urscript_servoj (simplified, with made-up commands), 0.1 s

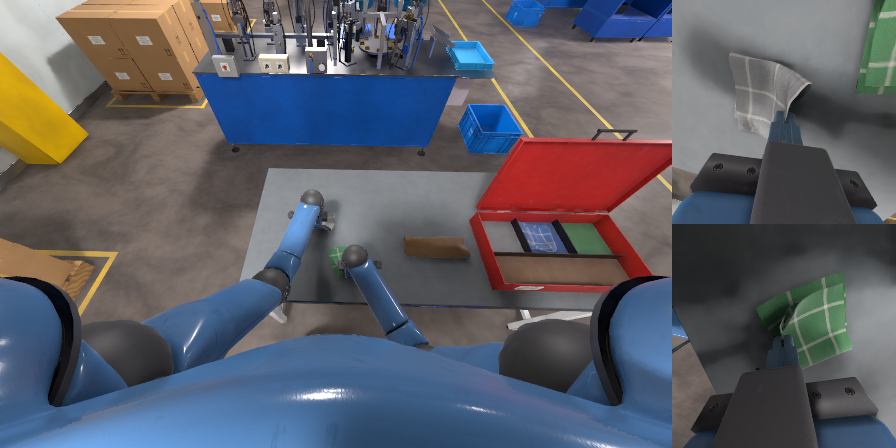R joints -29 -4 99 -5 -84 -67, 417 -51 833, 21 3 -98, 97 10 21, 2. L joints -16 25 65 -2 -80 -77, 603 77 852, 17 -1 -99, -98 5 -17, 3. Torso joints 759. Base. Head 0 58. Camera 99 0 1671, 53 0 -85, 0 -100 0
right: servoj([-0.5024, -0.0728, 1.7352, -0.0792, -1.4639, -1.1706])
right: rq_move(248)
left: servoj([-0.2737, 0.4366, 1.1330, -0.0365, -1.4042, -1.3473])
left: rq_move(247)
set_torso([0.759])
set_base([0.000, 0.000, 0.0000])
set_head([-0.0011, 1.0128])

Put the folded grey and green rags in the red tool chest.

right: servoj([-0.4931, -0.0504, 1.7273, -0.0622, -1.5256, -1.1827])
right: rq_move(140)
left: servoj([-0.2739, 0.4357, 1.1344, -0.0368, -1.4037, -1.3472])
left: rq_move(253)
set_base([0.000, 0.000, -0.0001])
